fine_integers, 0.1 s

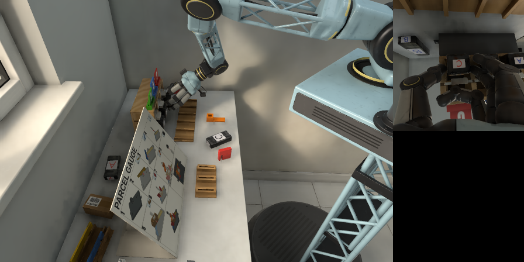R 764 237 120, 44 67 -59, -78 62 13, 54, tips 0 -40 176, 30 40 180, 0 37 182, -30 -25 119. Base. Camera -110 814 840, 57 -48 -67, -65 -76 0
76408,23725,11964,-9261,20861,6290,5378,0,-4021,17556,3034,4013,17951,0,3687,18158,-3034,-2535,11856,0,0,0

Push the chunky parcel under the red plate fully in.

76158,23442,12043,-9259,20861,6288,5390,0,-3982,17552,3034,4026,17956,0,3698,18063,-3034,-2545,11888,18,0,-2
